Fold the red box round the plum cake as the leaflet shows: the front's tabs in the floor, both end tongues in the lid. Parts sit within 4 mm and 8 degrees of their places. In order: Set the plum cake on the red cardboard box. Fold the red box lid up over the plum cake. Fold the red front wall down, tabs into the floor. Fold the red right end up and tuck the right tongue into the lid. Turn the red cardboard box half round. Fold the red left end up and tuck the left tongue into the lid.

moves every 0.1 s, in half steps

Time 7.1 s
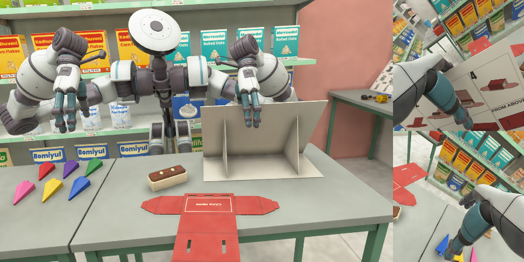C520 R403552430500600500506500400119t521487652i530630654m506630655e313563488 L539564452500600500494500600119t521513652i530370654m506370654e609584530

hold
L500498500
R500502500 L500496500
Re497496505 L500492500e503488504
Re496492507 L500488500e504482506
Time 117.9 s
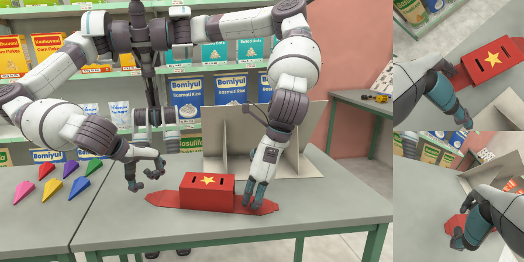C520 R456605416511599502570491571024t524528633i525589635m509554593e343542451 L535601408489579560527444578119t521514652i530370654m506369654e585486487

R498510499498466508500
R498510499496466507500
R497512501496468507500
R497512501496470507500
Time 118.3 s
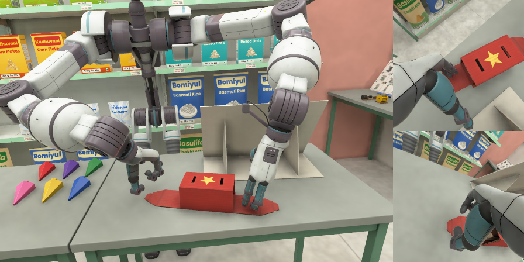C520 R455607416506600501549496587024t524527633i525589635m509554593e351539447 L535601408489579560527444578119t521514652i530370654m506369654e585486487

R498514499496470507500 L500516504
R499516497497472505500
R501516498497474505500t500499500i499501500
R502518501497476505500e530490489 L499514506m500489499
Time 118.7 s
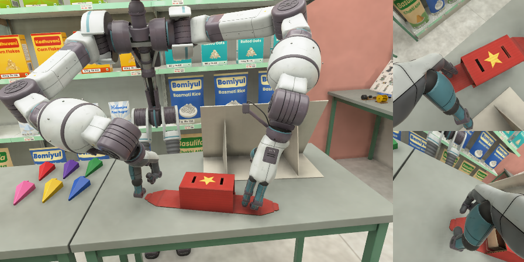C520 R455610416502600500530499595024t524527633i525589635m509554593e358538445 L535601408489579560527444579119t521514652i530370654m506370654e585486487

R503518499499480506500i500501500
R503522499500488504500
R501528498
R501520498
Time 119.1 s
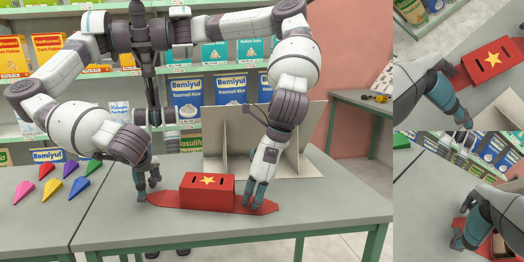C520 R455614416500600500520500598025t524526633i525590635m509554593e362538444 L535601408489579560527444579119t521514652i530370654m506370654e585486487

hold
hold
R498504499505504498500
R498506499511508496500 Lm501489499
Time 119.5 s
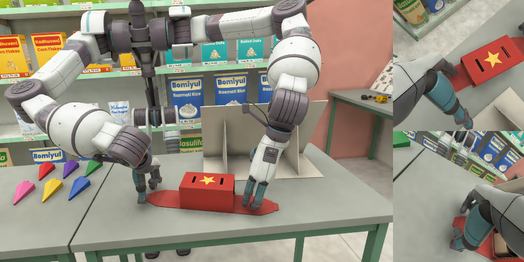C520 R455615416500600501521499598025t524526633i525590635m509554593e362539444 L535601408489579560527444579119t521514652i530370654m506370654e585486487

R496508498
R499508497
R501508498
R501506498
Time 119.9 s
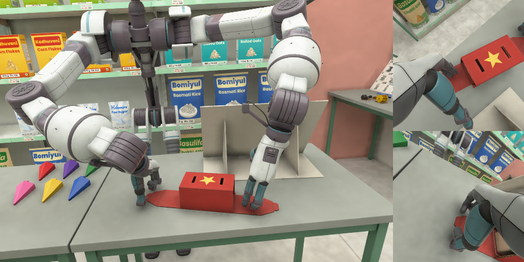C520 R455616417501600504524496597025t524526633i525590635m509554593e362541445 L535601408489579560527444579119t521514652i530370654m506370655e585486487

R501504498
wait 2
Lm500489498
R501504498
hold
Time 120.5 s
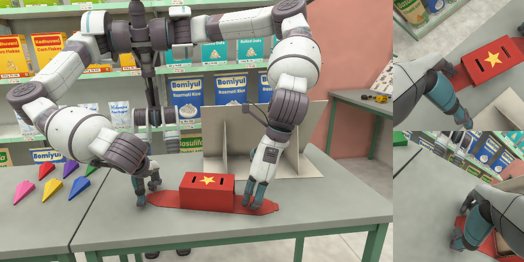C520 R455617417501600504524496597025t524526633i525590635m509554593e362541445 L535601408489579560527444579119t521514652i530370654m506370654e585486487

R501504498
R499504497
R501506498
hold
R501504498
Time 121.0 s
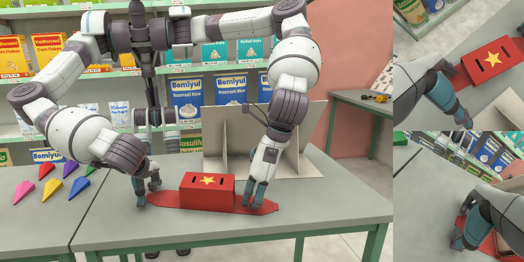C520 R455617416501600504524496597025t524526633i525590635m509554593e363541445 L535601408489579560527444579119t521514652i530370654m506369654e585486487

hold
hold
R501506498
hold
R501504498
Rt501500501
Lm500490499
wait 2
Rt500499501
R499506497497500501500
hold
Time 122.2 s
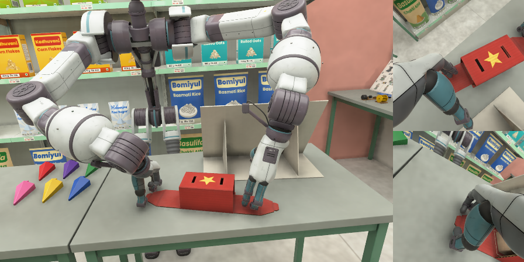C520 R455617416501600502524498597025t524526633i525590635m509554593e362541445 L535601408489579560527444579119t521514652i530370654m506369654e585486487

R499506497497500501500
R499504497
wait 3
Ri500499500
hold
hold
Rt500504500i500497500
